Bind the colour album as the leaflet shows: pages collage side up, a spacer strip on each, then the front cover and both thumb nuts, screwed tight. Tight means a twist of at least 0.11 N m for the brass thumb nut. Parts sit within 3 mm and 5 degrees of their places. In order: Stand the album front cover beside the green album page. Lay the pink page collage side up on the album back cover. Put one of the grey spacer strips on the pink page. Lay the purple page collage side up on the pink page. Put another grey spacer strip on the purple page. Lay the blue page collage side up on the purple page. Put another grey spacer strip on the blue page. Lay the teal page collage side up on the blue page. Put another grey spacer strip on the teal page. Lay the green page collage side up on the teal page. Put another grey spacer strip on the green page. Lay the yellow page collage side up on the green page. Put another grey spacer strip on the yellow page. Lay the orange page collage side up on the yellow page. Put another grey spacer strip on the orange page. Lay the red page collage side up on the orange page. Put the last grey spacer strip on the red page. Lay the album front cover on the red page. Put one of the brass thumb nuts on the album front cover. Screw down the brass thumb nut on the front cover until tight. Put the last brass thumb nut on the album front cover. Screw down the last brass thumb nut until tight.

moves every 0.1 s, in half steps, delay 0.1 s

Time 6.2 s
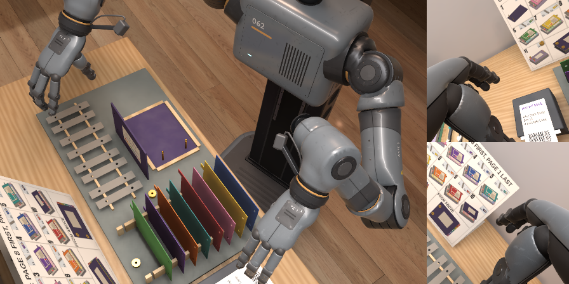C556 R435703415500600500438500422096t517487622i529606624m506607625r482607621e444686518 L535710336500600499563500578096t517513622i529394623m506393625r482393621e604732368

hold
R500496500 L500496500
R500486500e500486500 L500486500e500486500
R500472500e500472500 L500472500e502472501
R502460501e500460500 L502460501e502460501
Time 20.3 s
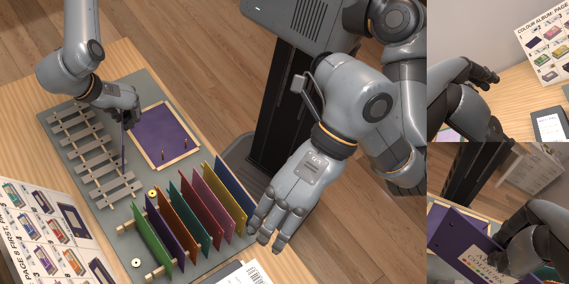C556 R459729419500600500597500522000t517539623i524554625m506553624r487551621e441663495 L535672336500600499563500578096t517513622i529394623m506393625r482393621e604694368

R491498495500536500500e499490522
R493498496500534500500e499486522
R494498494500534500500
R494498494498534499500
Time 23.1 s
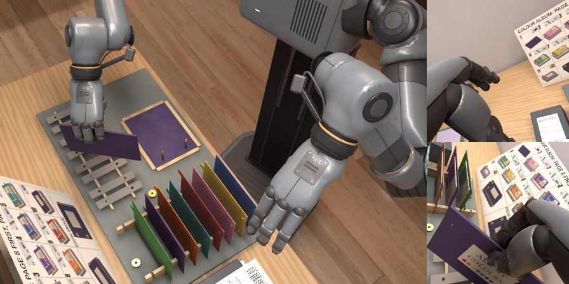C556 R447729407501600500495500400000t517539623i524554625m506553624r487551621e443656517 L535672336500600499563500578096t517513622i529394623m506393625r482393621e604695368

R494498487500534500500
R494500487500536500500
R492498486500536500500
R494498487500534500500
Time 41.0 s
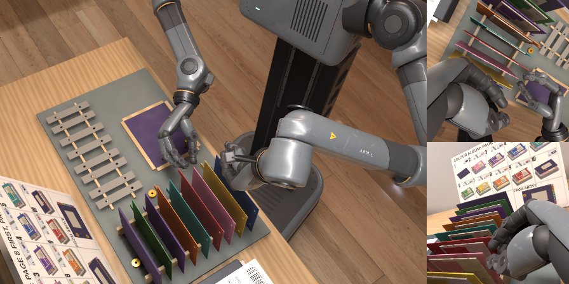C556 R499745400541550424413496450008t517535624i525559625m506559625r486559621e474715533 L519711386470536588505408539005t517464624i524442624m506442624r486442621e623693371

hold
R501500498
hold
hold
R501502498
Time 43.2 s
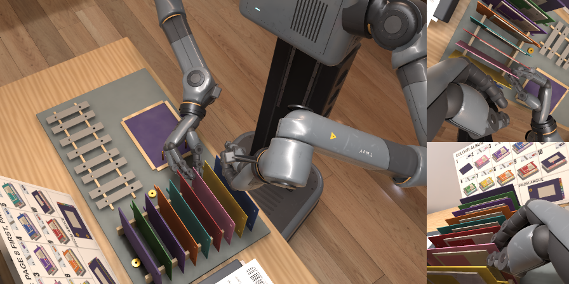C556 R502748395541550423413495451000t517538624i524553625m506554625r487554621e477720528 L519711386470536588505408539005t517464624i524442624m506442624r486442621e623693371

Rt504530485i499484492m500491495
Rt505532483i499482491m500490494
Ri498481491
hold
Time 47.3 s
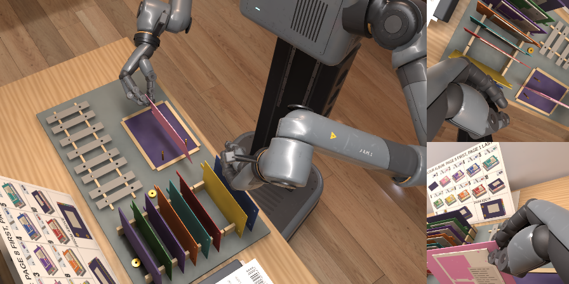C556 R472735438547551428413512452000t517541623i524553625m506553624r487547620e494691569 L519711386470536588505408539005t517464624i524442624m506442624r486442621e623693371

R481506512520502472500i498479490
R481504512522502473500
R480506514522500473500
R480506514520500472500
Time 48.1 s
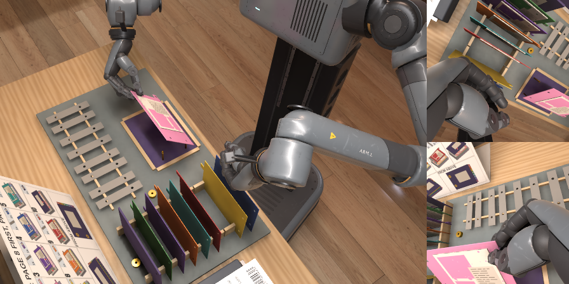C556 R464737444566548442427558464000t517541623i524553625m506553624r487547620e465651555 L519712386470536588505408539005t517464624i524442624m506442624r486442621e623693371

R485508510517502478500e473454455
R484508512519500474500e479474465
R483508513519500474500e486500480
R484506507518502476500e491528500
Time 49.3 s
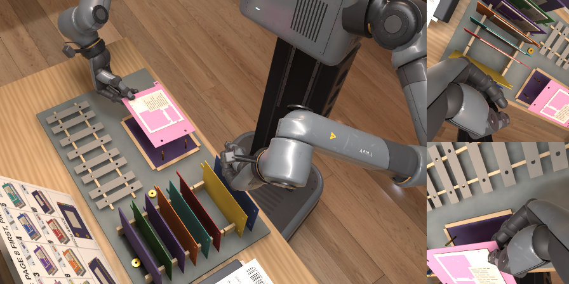C556 R458748448586526455470595498000t517542623i524553625m506553624r487547620e457671547 L519711386470536588505408539005t517464624i524442624m506442624r486442621e623693371

R500526500518502476500
R501518498513500482500
R503512499509500489500
hold
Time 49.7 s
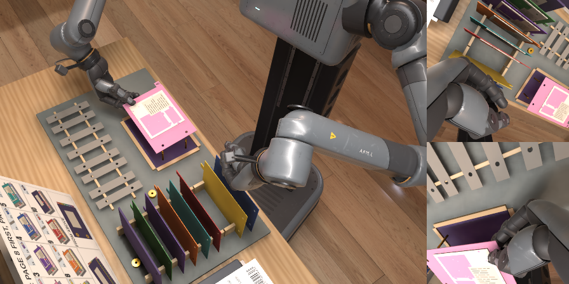C556 R459753448589516457487599510000t517542623i524553625m506553624r487547620e456682541 L519711386470536588505408539005t517464624i524442624m506442624r486442621e623693371

hold
hold
R499502502499500502500t505529485i498478488
R499504502
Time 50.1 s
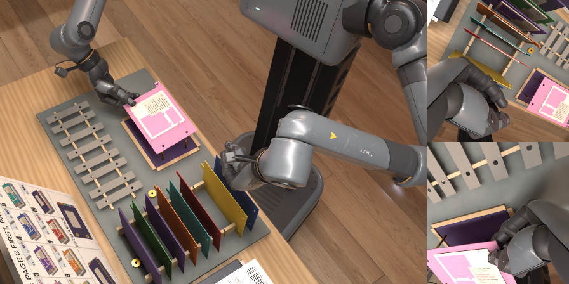C556 R459754448589517457486599511000t517542623i524553625m506552624r487547620e456682541 L519711386470536588505408539005t517464624i524442624m506442624r486442621e623693371

R499508502497502505500
R501510503496502507500
R501510503496500507500
R501510503496500507500
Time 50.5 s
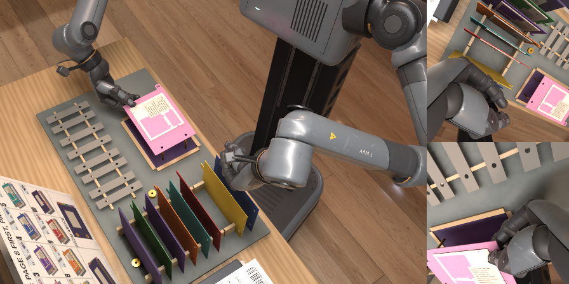C556 R459756448588520456482598508000t517542623i524553625m506552624r487547620e456681542 L519711386470536588505408539005t517464624i524442624m506442624r486442621e623693371

R501512503496502507500
R501512503496502507500
R501508503
R501504503498500503500
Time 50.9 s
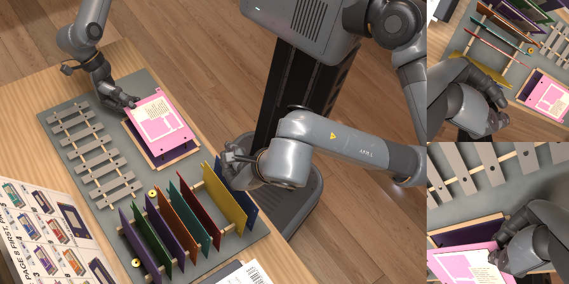C556 R459758449587522455478597506000t517542623i524553625m506552624r487547620e457681543 L519711386470536588505408539005t517464624i524442624m506442624r486442621e623693371

R500502500
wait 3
R500500500
R500502500
R500504500499500497500
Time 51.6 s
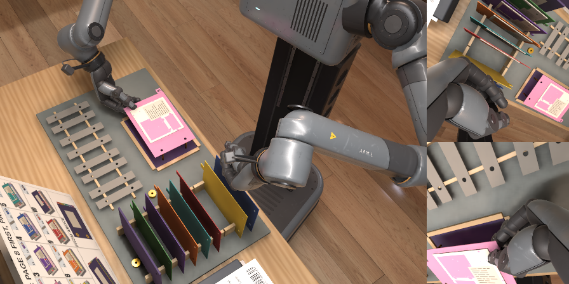C556 R459758449586523455477597505000t517542623i524553625m506552624r487547620e457681544 L519711386470536588505408539005t517464624i524442624m506442624r486442621e623693371

R500504500
R500504500501500498500
hold
hold
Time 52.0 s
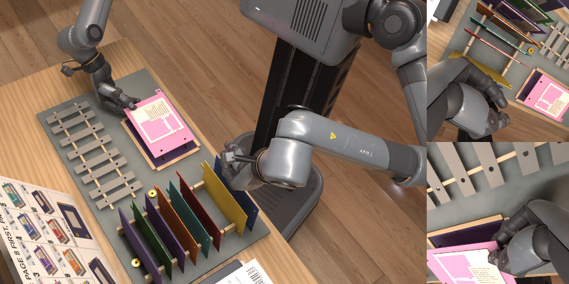C556 R459759449587522455478597506000t517542623i524553625m506552624r487547620e457682543 L519711386470536588505408539005t517464624i524442624m506442624r486442621e623693371

hold
hold
R502500501
R503500499
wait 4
R502502501
hold
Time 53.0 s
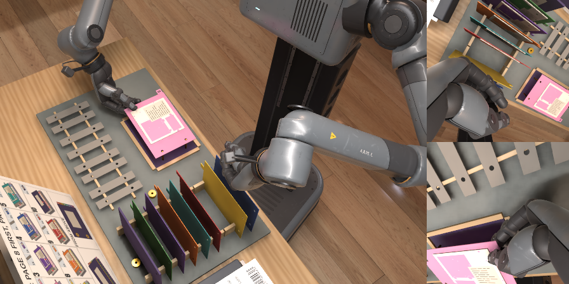C556 R459759449587522455478597506000t517542623i524553625m506552624r487547620e457682543 L519711386470536588505408539005t517464624i524442624m506442624r486442621e623693371

R502504501
R499506502
R499506502
R500504500
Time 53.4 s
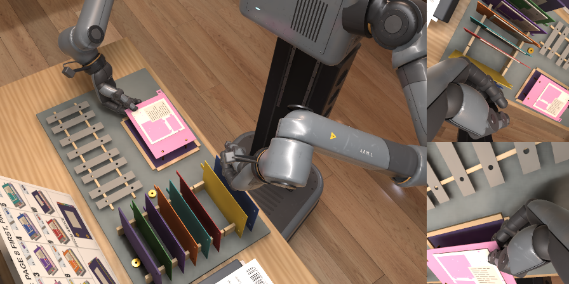C556 R459760449587522455478597506000t517542623i524553625m506552624r487547620e457683543 L519711386470536588505408539005t517464624i524442624m506442624r486442621e623693371

R500502500t504528486r500497499
R500502500
hold
hold
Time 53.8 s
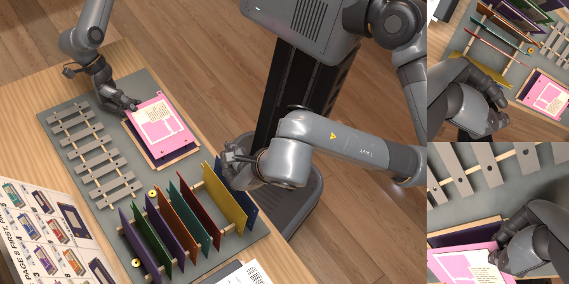C556 R459761449587522455478597506000t517541623i524553625m506552624r487547620e458683543 L519711386470536588505408539005t517464624i524442624m506442624r486442621e623693371

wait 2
R500500500502500501500
R500502500503500502500
R500502500505498503500
R501502498505498503500
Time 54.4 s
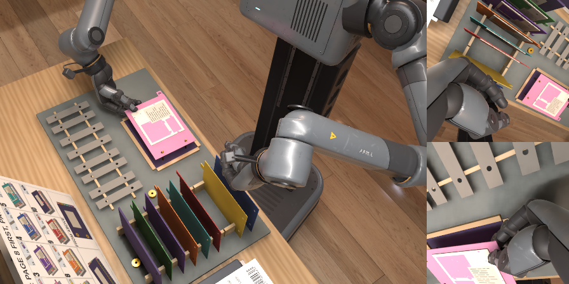C556 R459761449587523456477597507000t517541623i524553625m506553624r487547621e457683543 L519711386470536588505408539005t517464624i524442624m506442624r486442621e623693371

R501502498505500503500
R501502498503500502500
R501502498505500503500
R501502498505500503500
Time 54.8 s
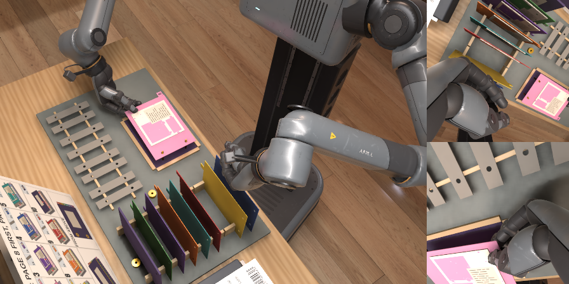C556 R459762449586527457475596510000t517541623i524553624m506553624r487547621e457683542 L519711386470536588505408539005t517464624i524442624m506442624r486442621e623693371

R501500498505500503500
R503500499505500503500
R503502499505500503500
R503502499505500503500i498479489r500495497
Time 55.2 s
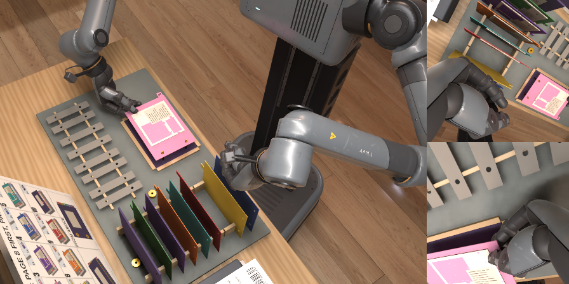C556 R459762448586530458473595514000t516541623i524553624m506553625r487547621e456683541 L519711386470536588505408539005t517464624i524442624m506442624r486442621e623693371

R503500499505500503500
R501500498
R501500498502500501500
R500500500502500501500
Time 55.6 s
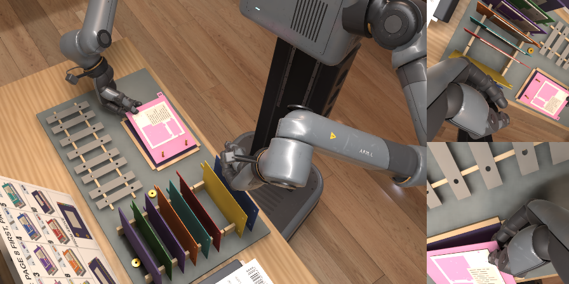C556 R460763448585533459472594517000t516541623i524553624m506553624r487547620e456682541 L519711386470536588505408539005t517464624i524442624m506442624r486442621e623693371

R500500500
hold
hold
Rt504522490i499484492m500493496r500497499
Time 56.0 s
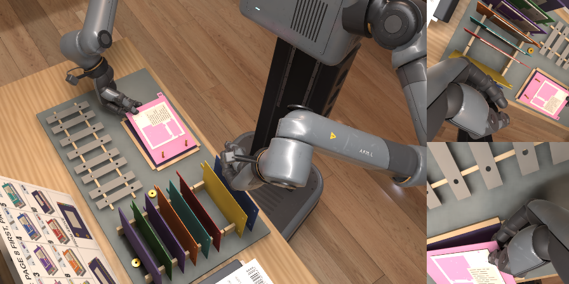C556 R460763448585533460471594517000t516541623i524553624m506553624r487547620e456682541 L519711386470536588505408539005t517464624i524442624m506442624r486442621e623693371

Rt501508498i500494498m500498499r500499500
Rt500499500i500501500m500501500r500501500
Rt500499500i500501500m500501500r500502500
Rt500499500i500501500m500502500r500503500
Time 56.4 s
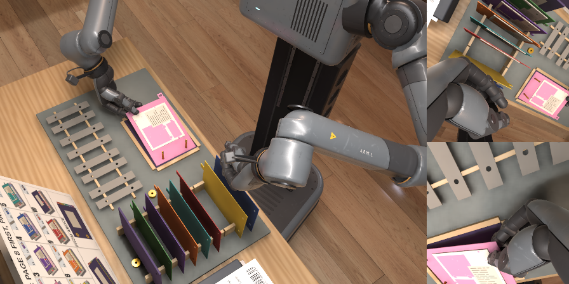C556 R460763448585533460471594517000t517540623i524555625m506554625r487548621e456682541 L519711386470536588505408539005t517464624i524442624m506442624r486442621e623693371

Rt500498500i500502500m500502500r500503500
Rt500494499i501505499m500506499r499507500
Rt500493500i501506500m500506500r499508500
Rt500495500r499508500
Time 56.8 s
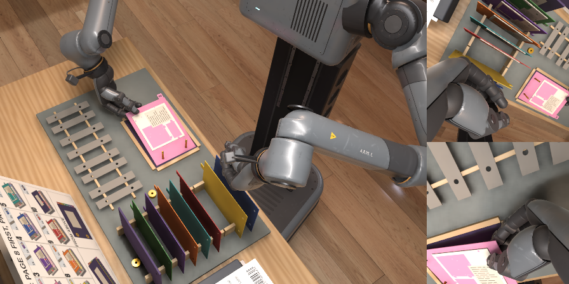C556 R460763448585533460471594517009t517534623i525560625m506560624r487555621e456682541 L519711386470536588505408539005t517464624i524442624m506442624r486442621e623693371

Rt500498501i500502500m500502500r499507500
hold
hold
hold
